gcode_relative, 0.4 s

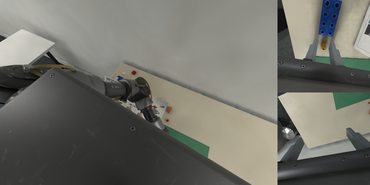R 357 -478 549, 0 0 -100, 0 100 0, 110. L 160 8 21, 1 0 -100, 100 -7 1, 29. Base. Head 32 62. Camera 105 34 831, 40 25 -88, 53 -85 0

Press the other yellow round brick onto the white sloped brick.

T2 G91 G1 X0.4 Y0.5 Z-1.2
